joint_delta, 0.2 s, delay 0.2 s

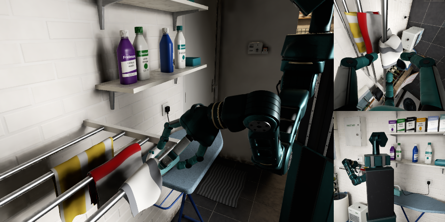R joints -37 58 86 -79 -102 -114, 625 178 1252, 60 -26 -76, -23 85 -47, 61, tips 0 -39 152, 33 19 153, -33 19 153. Torso joints 722. Camera 736 624 1533, -23 -92 -33, -97 25 -4

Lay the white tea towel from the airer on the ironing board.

R580588384596559350511t500496500i505503500m495503500
